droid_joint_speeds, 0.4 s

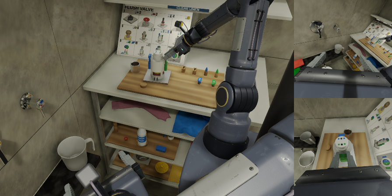R joints 54 5 0 110 51 39 76, 401 -488 142, 71 10 -70, 13 -99 -1, 23. L joints 43 -25 -7 124 50 77 81, 309 285 295, 68 -59 -44, -59 -79 17, 110. Torso joints 505. Base. Camera 116 498 707, 29 -72 -63, -93 -36 -1

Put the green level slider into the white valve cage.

[0.00, 0.00, 0.00, 0.00, 0.01, 0.00, -0.01, 0.66, 0.00, 0.00, 0.00, 0.00, 0.00, 0.00, 0.00, 0.00, 0.000, 0.000, 0.000, 0.000]
